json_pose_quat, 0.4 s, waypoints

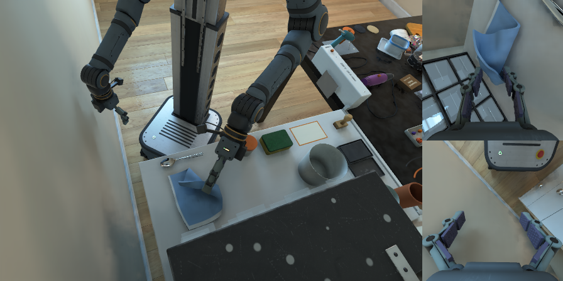R 314 -154 654, 0 0 -100, 0 100 0, 106. L 450 321 850, 71 -2 -70, -70 2 -71, 43. Camera 655 334 1450, -48 -10 -87, -42 90 13
{"right": {"position": [0.314, -0.154, 0.654], "rotation": [0.001, 0.000, -1.000, 0.001], "gripper": 0.106}, "left": {"position": [0.450, 0.321, 0.850], "rotation": [0.271, -0.641, 0.662, -0.278], "gripper": 0.043}}

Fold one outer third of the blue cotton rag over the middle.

{"right": {"rotation": [0.000, 0.000, -1.000, 0.000]}, "left": {"position": [0.451, 0.321, 0.848], "gripper": 0.044}}
